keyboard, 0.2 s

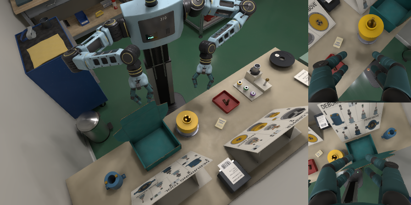R -154 714 481, 8 92 -38, -98 0 -21, 25, tips 18 -21 131, 19 21 131, -19 20 131, -19 -20 131. L 154 906 676, -12 87 -47, -97 0 26, 56, tips 19 36 131, 19 -36 131, -19 -37 131, -19 36 131. Base. Camera 1138, -12 84 54, 99 15 0

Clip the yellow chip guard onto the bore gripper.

esc
